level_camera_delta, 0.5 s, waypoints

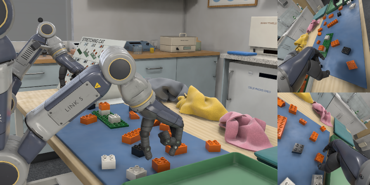R 56 288 673, -1 100 0, 92 0 39, 27, tips 15 18 124, 15 76 125, 6 43 74, -10 40 66, -21 39 60. L -239 250 1123, 0 100 0, -94 0 34, 27, tips 15 -18 124, 15 -76 125, 6 -44 75, -10 -40 66, -21 -39 60. Base. Camera 338, 0 22 98, 100 -2 0

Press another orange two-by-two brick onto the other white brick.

R502523499499500499501t500500500i500500500m500500501r500500500l500499500 L500500500500500500499t500500500i500500500m500500500r500500500l500500500 B500500500
